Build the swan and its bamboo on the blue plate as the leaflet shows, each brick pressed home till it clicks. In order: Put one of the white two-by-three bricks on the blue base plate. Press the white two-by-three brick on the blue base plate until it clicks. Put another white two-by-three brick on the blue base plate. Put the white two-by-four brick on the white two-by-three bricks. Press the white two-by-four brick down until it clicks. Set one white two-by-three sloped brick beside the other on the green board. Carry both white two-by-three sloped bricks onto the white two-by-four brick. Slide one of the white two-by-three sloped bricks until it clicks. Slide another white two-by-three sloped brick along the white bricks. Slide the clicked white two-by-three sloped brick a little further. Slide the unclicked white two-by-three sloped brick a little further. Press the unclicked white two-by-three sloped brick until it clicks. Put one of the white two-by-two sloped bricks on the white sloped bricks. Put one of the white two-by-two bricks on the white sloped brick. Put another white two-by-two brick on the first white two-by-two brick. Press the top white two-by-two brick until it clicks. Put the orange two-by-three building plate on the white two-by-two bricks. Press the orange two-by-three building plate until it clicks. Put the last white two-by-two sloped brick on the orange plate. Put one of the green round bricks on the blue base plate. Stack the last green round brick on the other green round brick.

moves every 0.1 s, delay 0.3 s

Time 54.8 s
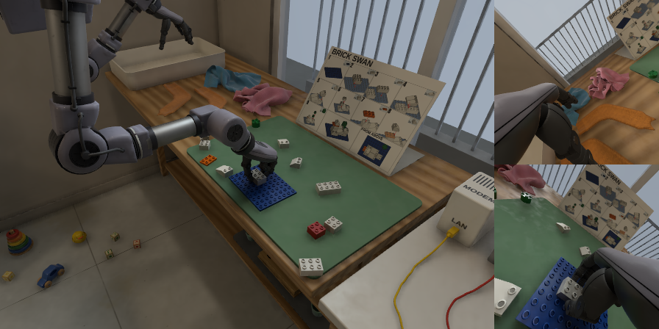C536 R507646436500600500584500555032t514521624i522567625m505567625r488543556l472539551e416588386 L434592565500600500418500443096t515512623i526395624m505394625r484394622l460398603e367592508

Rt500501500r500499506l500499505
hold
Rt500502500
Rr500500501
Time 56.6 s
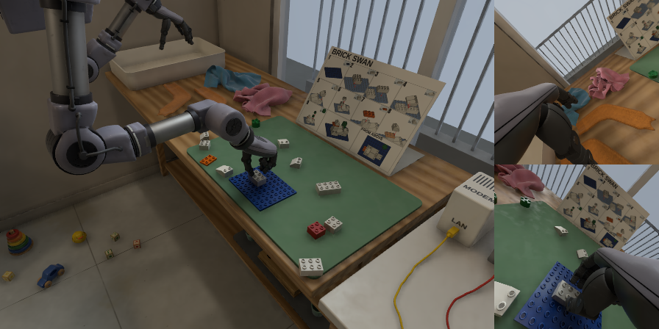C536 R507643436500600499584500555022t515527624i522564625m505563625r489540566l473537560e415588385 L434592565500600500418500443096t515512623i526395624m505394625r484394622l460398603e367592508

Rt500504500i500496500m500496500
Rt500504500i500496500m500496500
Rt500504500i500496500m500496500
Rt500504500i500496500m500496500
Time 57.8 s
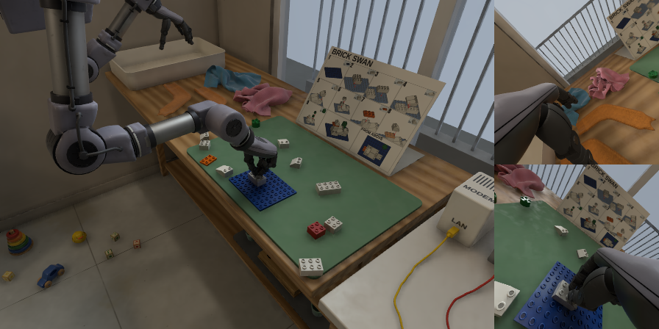C536 R507644436500600500584500555000t516538625i521551625m505550625r489540566l473537560e415588385 L434592565500600500418500443096t515512623i526395624m505394625r484394622l460398603e367592508

R498517499t505539479i498481491m500483490l500500497
Rt506544473i498479489m500483489r500500497
Rr500500497l500500497
hold
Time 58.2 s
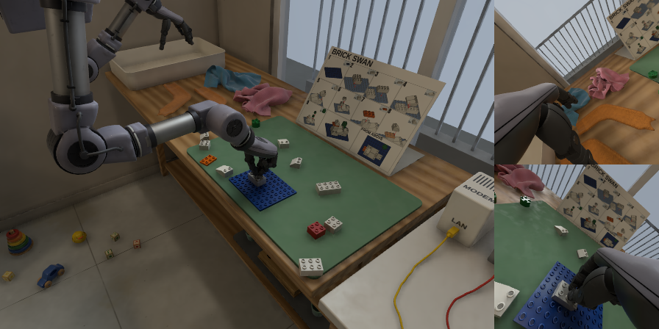C536 R507644436500600500584500555000t516539624i521548624m505545622r489540564l473537558e416588385 L434592565500600500418500443096t515512623i526395624m505394625r484394622l460398603e367592508

Rr500500497l500500498
Rr500501497l500500498
Rl500501498
Rr500501497l500501498
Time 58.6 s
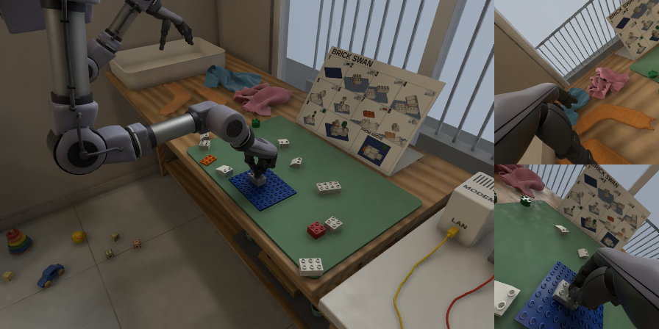C536 R507644436500600500584500555000t515542623i520548624m505542621r489540561l473537555e416588386 L434592565500600500418500443096t515512623i526395624m505394625r484394622l460398603e367592508

R498516499r500501498l500501498
Rr500501498
Rr500501499l500501499
Rr500501499l500501499
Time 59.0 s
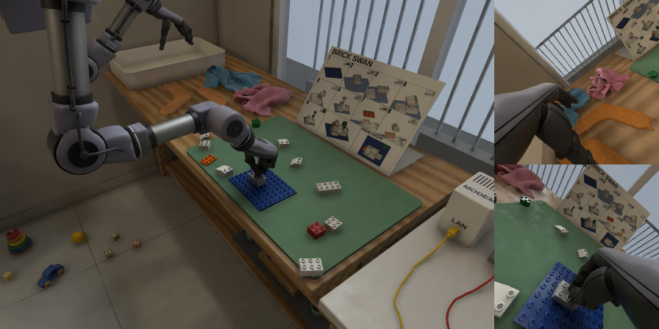C536 R507644436501600500584500555000t514542623i520548624m505542621r488541557l473538553e416588385 L434592565500600500418500443096t515512623i526395624m505394625r484394622l460398603e367592508

hold
R499500501500500500500t507540475l500501499
R499500500t505531483i499488493m500496496r500500501l500500501
R499500499t502502498i501514502m500519504r500499505l500499504
R500492495500502500500t500469503i503536502m500536505r500497507l501497506
R503481491500503500500t500459503i503536501m500540505r500499506l501498506
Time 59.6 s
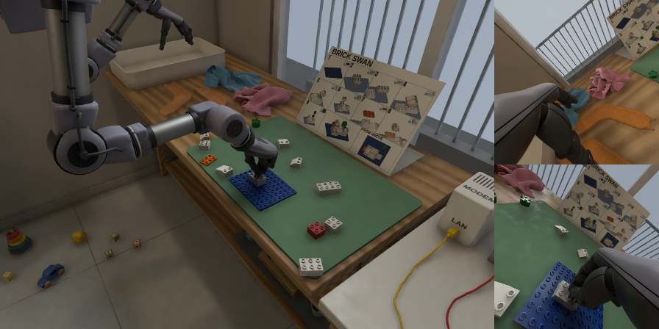C536 R507644436500600500583500555000t514543623i521549625m505543621r488543556l472540551e416588385 L434592565500600500418500443096t515512623i526395624m505394625r484394622l460398603e367592508

R509475480500504500500t499462502r500499505l500499505
R514475465500506500500i501512498m500516499r500500504
R516483456499507501500r500499503
R515493457500508500500
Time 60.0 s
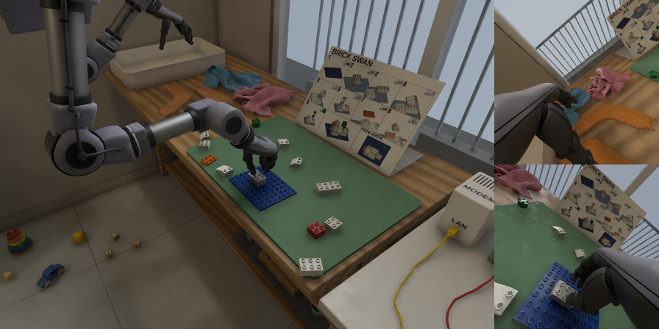C536 R508639434500600500585500552052t515514626i524583627m505579626r489541562l473537557e418586379 L434592565500600500418500443096t515512623i526395624m505394625r484394622l460398603e367592508

R514499460500509500500
R514501459500510500500
R515501458500511500500
R515501455500511500500
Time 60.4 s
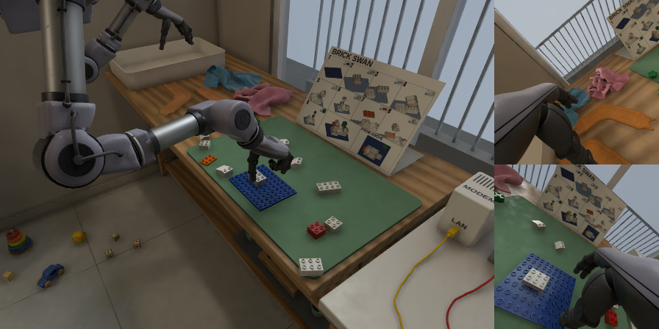C536 R514633416500600500591500543071t515503625i524590625m505590625r489540566l473537559e428573355 L434592565500600500418500443096t515512623i526395624m505394625r484394622l460398603e367592508

R514502455500510500500
R514503455499510499500
R514503456499511499500
R513504457500511500500
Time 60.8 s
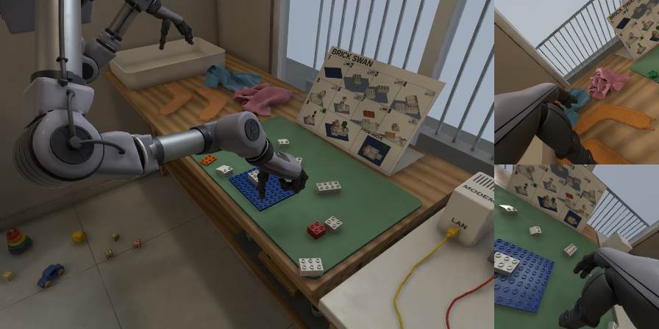C536 R520633397499600500596501528072t515503624i524590625m505590625r489540566l473537559e438556339 L434592565500600500418500443096t515512623i526395624m505394625r484394622l460398603e367592508

R514505457500510500500
R515506459500509500500
R513510463500508500500
R512514467500506500500
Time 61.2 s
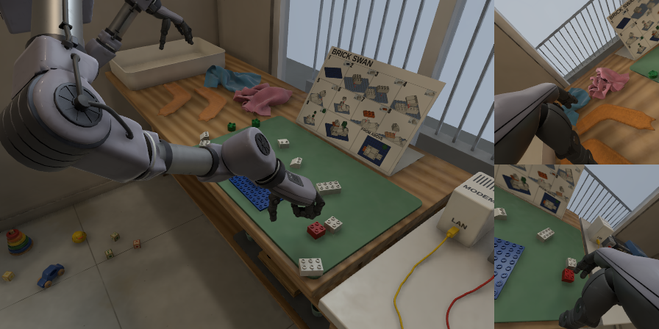C536 R526634378499600500599501513072t515503624i524590625m505590625r489540566l473537559e447542332 L434592565500600500418500443096t515512623i526395624m505394625r484394622l460398603e367592508

R509515475
R507514482500502499500
R504509490499502499500
hold
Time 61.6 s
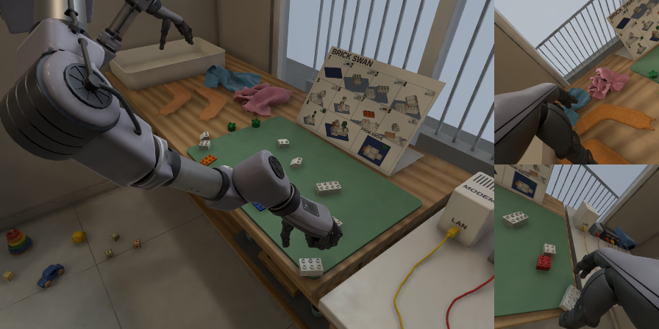C536 R531639363499600500600501503072t515503624i524590625m505590625r489540566l473537559e448543333 L434592565500600500418500443096t515512623i526395624m505394625r484394622l460398603e367592508

hold
R501500500500500500500
hold
hold
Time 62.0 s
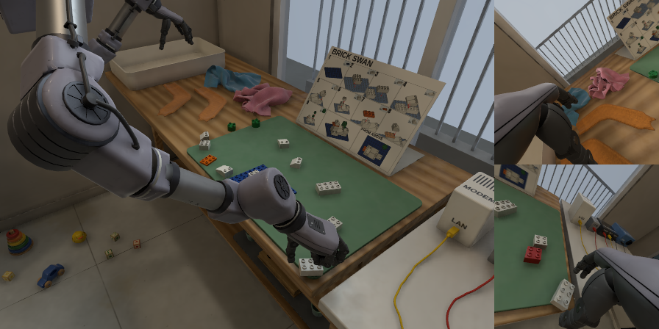C536 R533642359500600499600500501072t515503624i524590625m505590625r489540566l473537559e446547335 L434592565500600500418500443096t515512623i526395624m505394625r484394622l460398603e367592508

R500502502
R501505503
R501508503
R501510503
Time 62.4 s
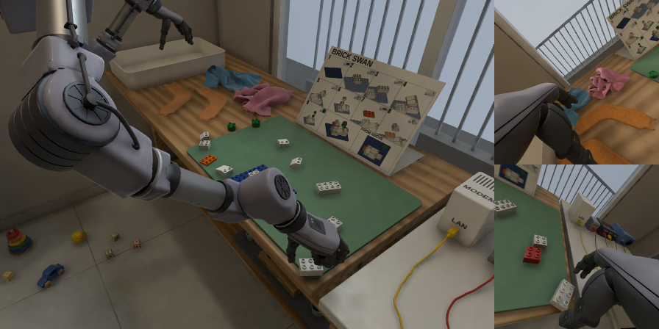C536 R533642359500600499600500501072t515503624i524590625m505590625r489540566l473537559e446548335 L434592565500600500418500443096t515512623i526395624m505394625r484394622l460398603e367592508

R500511502
R500511501500499499500
R500510500
R500508500500500500500
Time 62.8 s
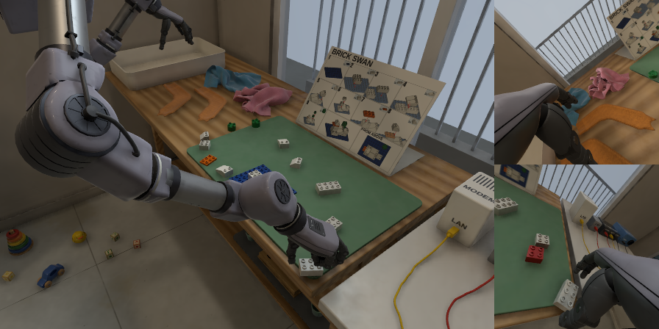C536 R533646360500600500600500501072t515503624i524590625m505590625r489540566l473537559e444554338 L434592565500600500418500443096t515512623i526395624m505394625r484394622l460398603e367592508

hold
hold
hold
R500500500
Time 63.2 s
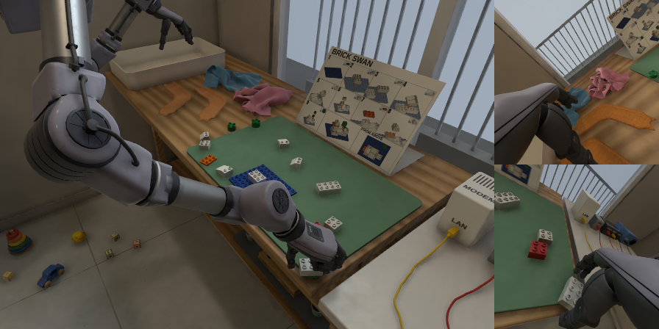C536 R533650361500600500600500502072t515503624i524590625m505590625r489540566l473537559e443558341 L434592565500600500418500443096t515512623i526395624m505394625r484394622l460398603e367592508

Rt500501500i500498500m500498500
Rt500505500i500495500m500495500
hold
Rt500504500i500495500m500495500
Rt500504500i500495500m500495500
Rt500504500i500495500m500495500
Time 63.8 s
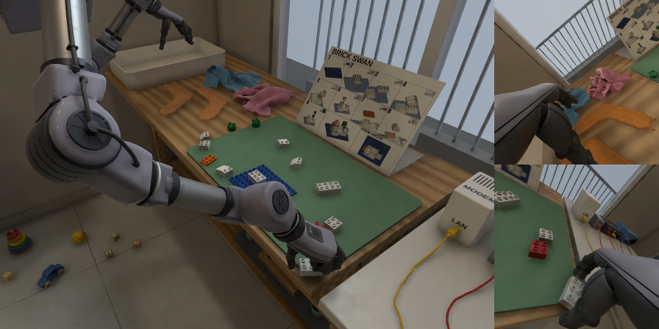C536 R533650361500600500600500502066t515506624i524587625m505587625r489540566l473537559e443558341 L434592565500600500418500443096t515512623i526395624m505394625r484394622l460398603e367592508

Rt500504500i500495500m500495500
Rt500504500i500495500m500495500
Rt500504500i500495500m500495500
Rt500504500i500495500m500495500
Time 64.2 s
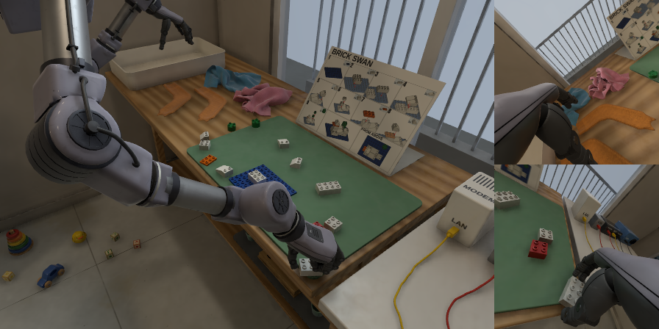C536 R533650361500600500600500502054t515511624i524581625m505580625r489540566l473537559e443558341 L434592565500600500418500443096t515512623i526395624m505394625r484394622l460398603e367592508

Rt500504500i500495500m500495500
Rt500504500i500495500m500495500
Ri500499500m500498500
Rt501513498i500495499m500495498r500500498l500501498
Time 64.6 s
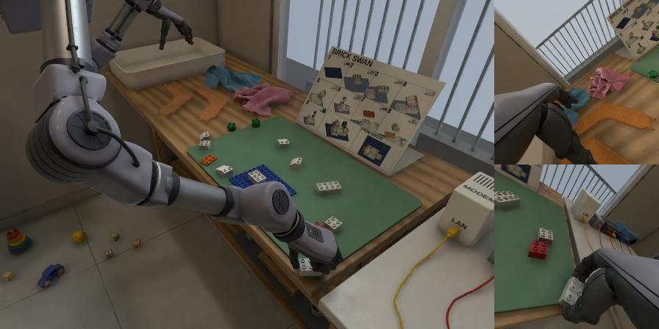C536 R533650361500600500600500502045t515514625i523574625m505574626r489540566l473537559e443558341 L434592565500600500418500443096t515512623i526395624m505394625r484394622l460398603e367592508

Rt502522496i499492498m500492497r500500497l500500497
Rt502524495i499489498m500490497
Rt502524495i499487498m500488497r500500497l500500498
R500499500r500500497l500500498
R500491501500501500500m500487496l500500498
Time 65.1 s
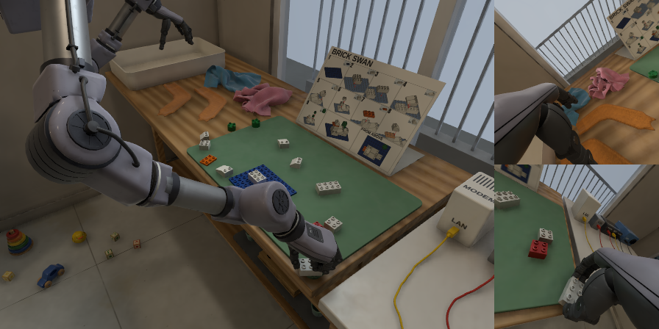C536 R533650361500600500600500502042t515517624i523574625m505574625r489540563l473537557e443558341 L434592565500600500418500443096t515512623i526395624m505394625r484394622l460398603e367592508

R499483502501502500500r500500497l500500498
R496480505501505500500
R492482510500508500500i499488497r500501497l500501498
R487485521500511500500
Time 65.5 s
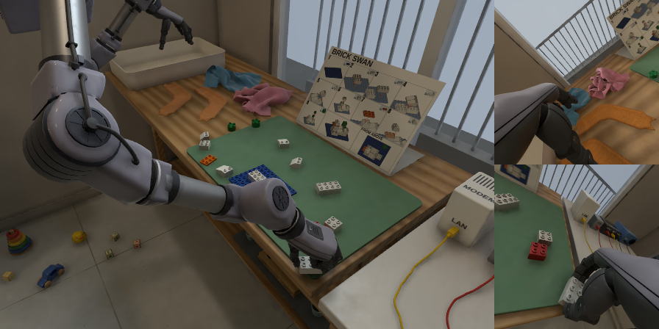C536 R533646361500600500600500500042t515516624i523574626m505573625r489540560l473537555e444553338 L434592565500600500418500443096t515512623i526395624m505394625r484394622l460398603e367592508

R484488529500513500500
R479490537500515500500m500488497r500501498l500501498
R476491543500515501500
R475494547500515501500
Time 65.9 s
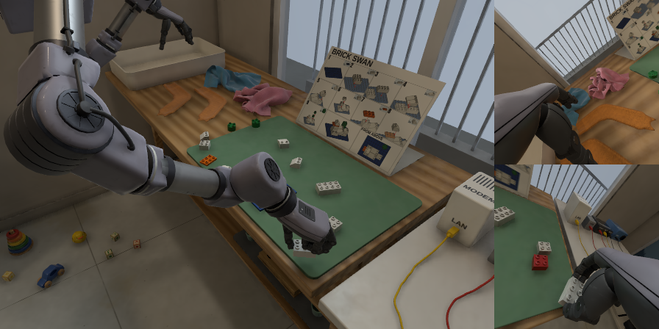C536 R528639369501600500599499485042t515516624i523573625m505573625r488541557l473538553e442550336 L434592565500600500418500443096t515512623i526395624m505394625r484394622l460398603e367592508

R476497547500515500500
R478499544500515500500
R479500541500515501500
R480501538500515501500
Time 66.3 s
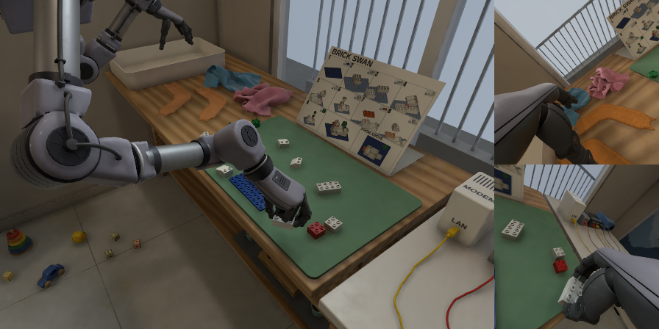C536 R518636388501600500593499463042t515516624i523573625m505573626r488542556l472539551e428570351 L434592565500600500418500443096t515512623i526395624m505394625r484394622l460398603e367592508

R479502537500516500500
R479504537500516500500
R480505537500516500500
R482506535500516500500
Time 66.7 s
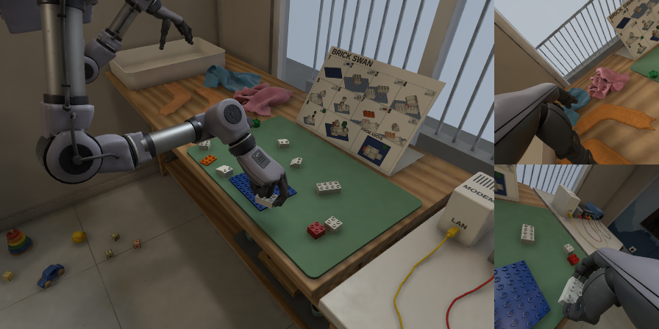C536 R509636405501600500582500442042t515516624i523573625m505573626r488542556l472539551e416586379 L434592565500600500418500443096t515512623i526395624m505394625r484394622l460398603e367592508

R484507533500515501500
R487510531500513501500
R491512529500510500500
R496513522500506500500
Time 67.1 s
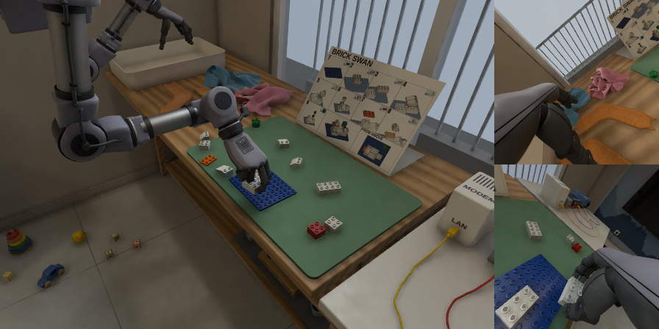C536 R501639420500600500566500425042t515516624i523573625m505573626r488542556l472539551e410590404 L434592565500600500418500443096t515512623i526395624m505394625r484394622l460398603e367592508

R499513515501504500500
R500508508
hold
R500500500
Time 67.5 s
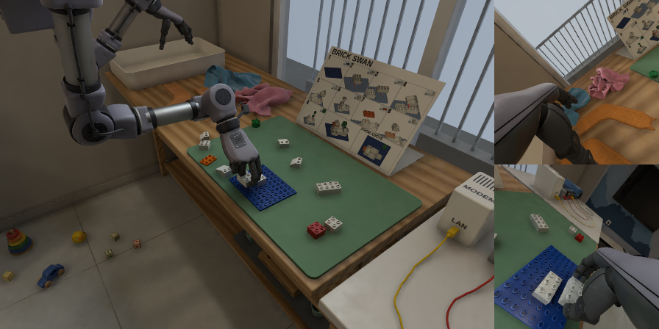C536 R499644430500600500557500418042t515516624i523573625m505573626r488542556l472539551e410590416 L434592565500600500418500443096t515512623i526395624m505394625r484394622l460398603e367592508

hold
hold
hold
R501501500
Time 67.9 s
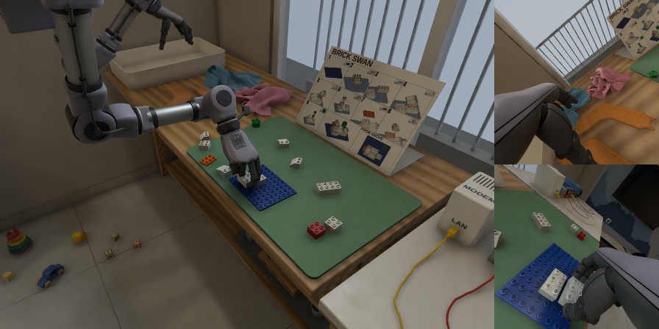C536 R499645431500600501557500418042t515516624i523573625m505573626r488542556l472539551e411590417 L434592565500600500418500443096t515512623i526395624m505394625r484394622l460398603e367592508

R502501501499500501500
R503502501
R503503502499500500500
R502504502499500500500
R501504501499500501500
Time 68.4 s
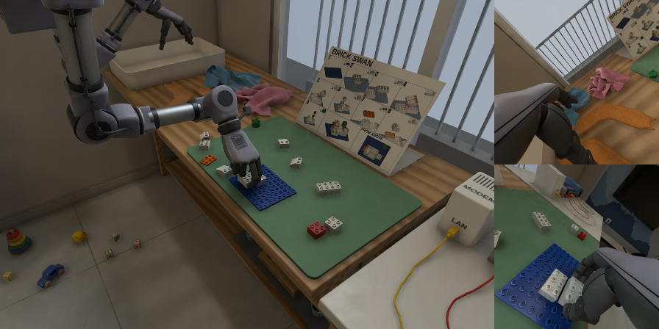C536 R500645431499600500556500417042t515516624i523573625m505573626r488542556l472539551e412590417 L434592565500600500418500443096t515512623i526395624m505394625r484394622l460398603e367592508

R501504501
R500505500
R500504500
R500503500
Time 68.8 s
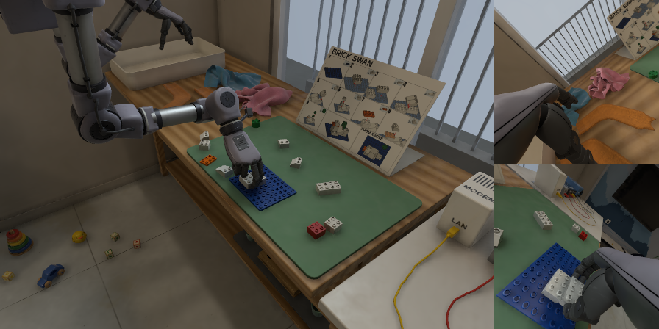C536 R500647431499600499556500417042t515516624i523573625m505573626r488542556l472539551e413590417 L434592565500600500418500443096t515512623i526395624m505394625r484394622l460398603e367592508

hold
hold
hold
R499502500t500513498i500494499m500494498r500501500l500501500
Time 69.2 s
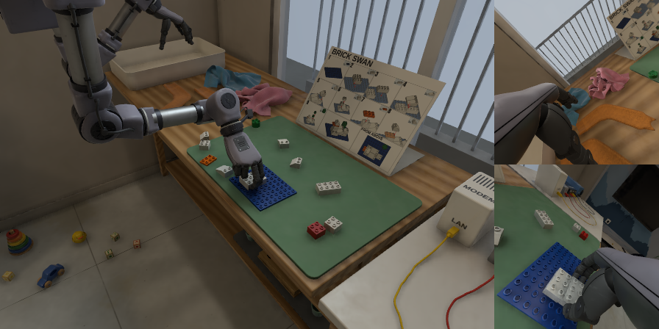C536 R500647431499600499556500417042t515516624i523573625m505573625r488542556l472540551e413590417 L434592565500600500418500443096t515512623i526395624m505394625r484394622l460398603e367592508

R499501500t500499500i500499500m500499500r500500499l500500499
R499500500i500501500m500501500r500499500l500499500
R499499500r500499500l500499500
R499495500t500500499i500501500m500501500
R500491500t500499500i500501500m500501500
R501489500t500496500i500505500m500505500r500500501l500500501
R500489500t500494500i501508500m500509500r500499505l500499504
Rt500497500r500499505l500499505
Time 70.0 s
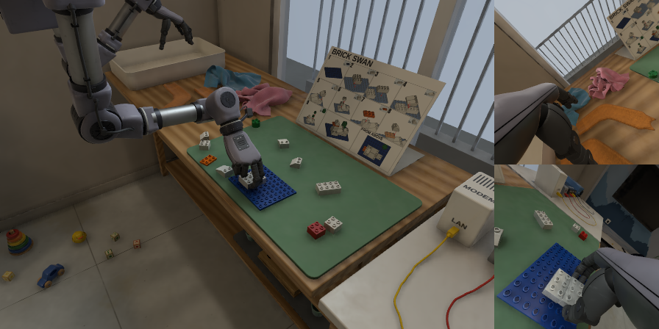C536 R500645431499600499557500418047t515513624i523575625m505575626r488541556l473539551e413590418 L434592565500600500418500443096t515512623i526395624m505394625r484394622l460398603e367592508

R500498500r500499506l500499505
Rr500500506l500500505
Rt500501500
Rt500504500i500498500m500498500r500500503
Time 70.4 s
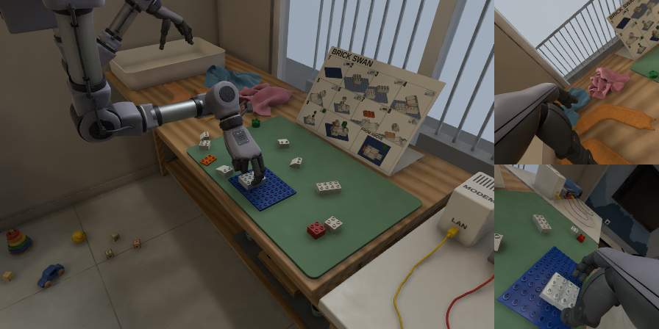C536 R500643431499600499557500417059t515509624i524583625m505583626r489540561l473538556e413590418 L434592565500600500418500443096t515512623i526395624m505394625r484394622l460398603e367592508

R500500499t500506500i500495500m500495500l500500501
R500500498m500495500r500500501
R500500497t500505500i500495500m500495500
Rt500504500i500495500m500494499
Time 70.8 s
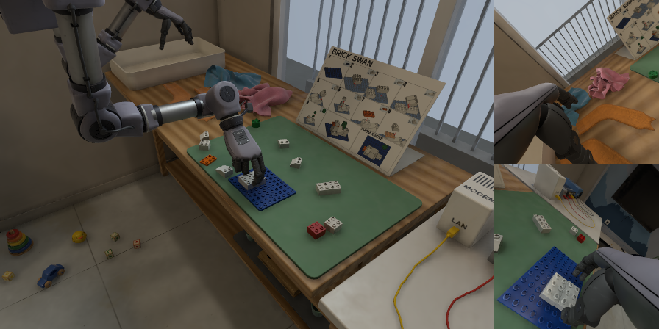C536 R500642431499600499557500417054t515512624i524581625m505582626r489540566l473538559e413590418 L434592565500600500418500443096t515512623i526395624m505394625r484394622l460398603e367592508

R499501499t500504500i500495500m500494500
Rt500504500i500495500m500495500
Rt500504500i500495500m500495500
Rt500504500i500495500m500495500
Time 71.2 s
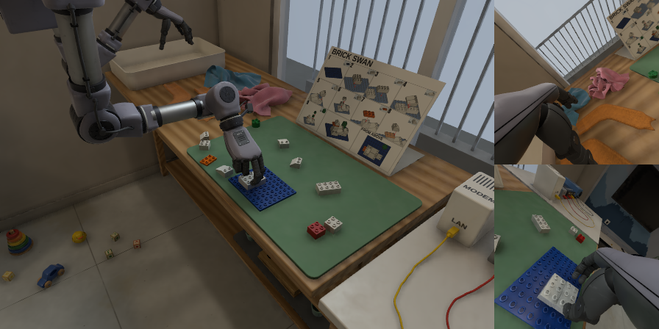C536 R500643430499600499557500417042t515518624i523575625m505575625r489540566l473538559e413590417 L434592565500600500418500443096t515512623i526395624m505394625r484394622l460398603e367592508

Rt500504500i500495500m500495500
Rt500504500i500495500m500495500
Rt500504500i500495500m500495500
Rt500504500i500495500m500495500
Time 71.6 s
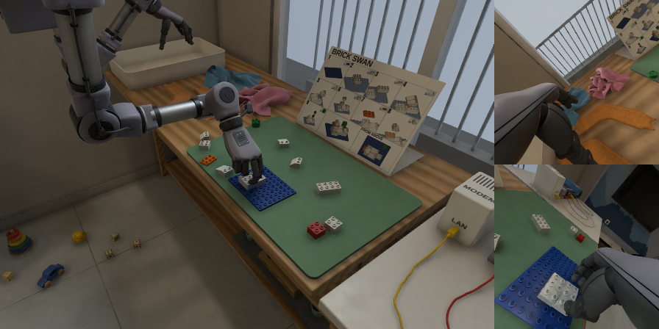C536 R500643430499600499557500417032t515522624i522569625m505569625r489540566l473538559e412590417 L434592565500600500418500443096t515512623i526395624m505394625r484394622l460398603e367592508

Rt500504500i500495500m500495500
Rt500504500i500495500m500495500
R500502500t500504500i500495500m500495500
R500504500t500504500i500495500m500495500
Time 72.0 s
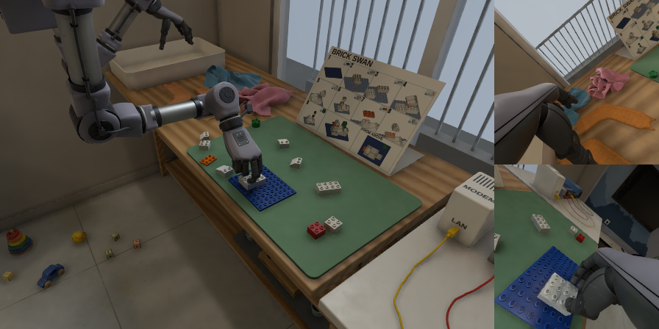C536 R500643430499600499557500417021t515527624i522563625m505563625r489540566l473538559e412590417 L434592565500600500418500443096t515512623i526395624m505394625r484394622l460398603e367592508

R500506500t500504500i500495500m500495500
R499509500t500505500i499495500m500495500
R498511501t500505500i499495500m500495500
R497513502t500505500i499495500m500496500
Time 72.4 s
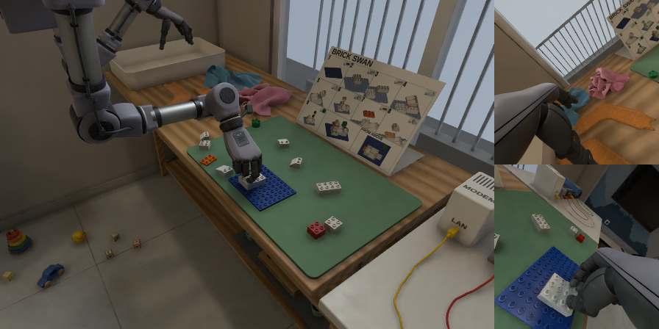C536 R501643430499600498556499417010t515531624i521557625m505556625r489540566l473538559e413590417 L434592565500600500418500443096t515512623i526395624m505394625r484394622l460398603e367592508

R496515503t500505500
R495516504t501506498i500498499m500499500
R494517504t502515495i500495497m500497498r500500497l500500498
R494518504t503525490i499490495m500491495
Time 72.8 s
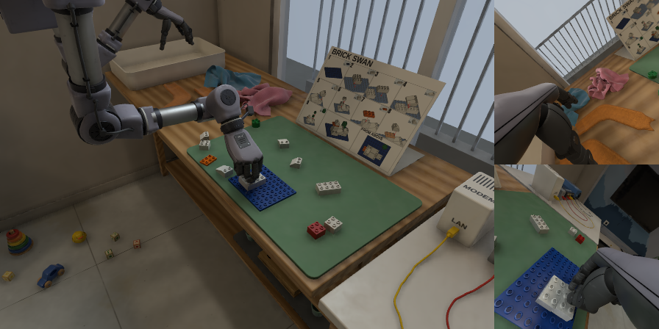C536 R502644429501600498556498417002t515534625i521551625m505550624r489540566l473538559e413590417 L435592564500600500418500443096t515512623i526395624m505394625r484394622l460398603e367592508

Rt503526490i499488495m500491495r500500497l500500497
Ri499489496m500494497r500500497
Rr500500497l500500498
R497514499l500500498
